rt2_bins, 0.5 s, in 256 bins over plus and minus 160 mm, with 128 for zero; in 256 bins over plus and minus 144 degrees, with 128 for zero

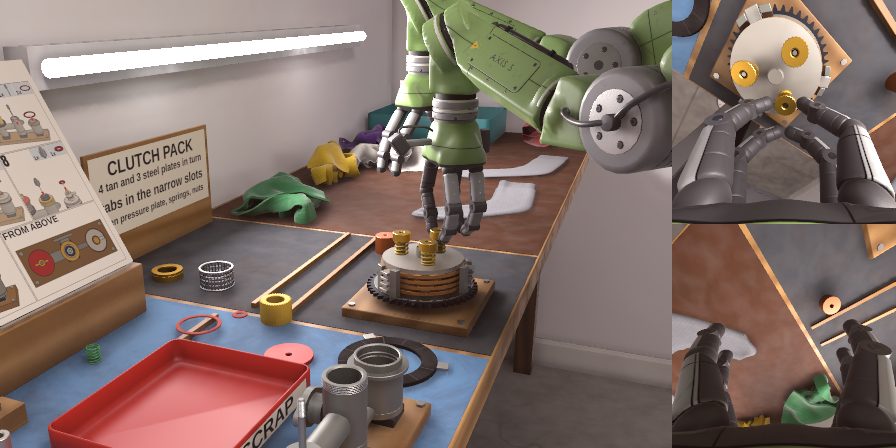R 415 -337 141, 0 0 -100, 63 78 0, 126, tips 18 -74 147, 18 74 146, -18 74 146, -18 -74 147. L 337 -88 102, 0 0 -100, 49 -87 0, 25, tips 19 21 147, 18 -20 147, -18 -9 143, -18 9 143. Base. Camera 248 833 391, 25 -92 -29, -96 -26 -1

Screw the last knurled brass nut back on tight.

0 128 128 128 128 128 128 0 128 128 128 128 128 128 128 128 128 128 128 128 141 122 128 128 128 182 199 127 127 128 128 127 128 128 120 131 128 136 131 128 128 128
